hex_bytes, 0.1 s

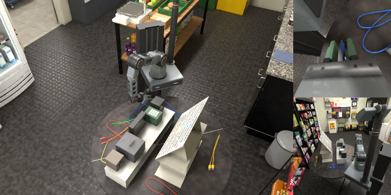R 48 1488 1437, 76 50 41, 47 0 -88, 28. Base. Camera 1535, 1 72 70, 100 -1 0

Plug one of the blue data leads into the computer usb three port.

7EF7EF8337D080081DBC1800800800
